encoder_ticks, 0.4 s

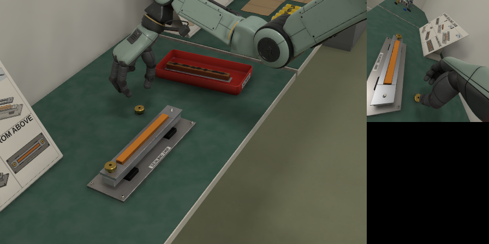R joints -5 39 61 35 -86 -69, 716 181 952, 0 0 -100, 24 97 0, 40, tips 19 26 149, 31 86 150, 8 86 150, -13 48 80. Torso joints 740. Camera -263 870 1737, 60 -52 -61, -68 -74 -4
1989,2490,2739,2444,1066,1265,40,19,26,149,31,86,150,8,86,150,-13,48,80,740

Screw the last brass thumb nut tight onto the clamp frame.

2002,2526,2598,2457,1125,1163,41,19,26,149,31,86,150,8,86,150,-14,49,79,740
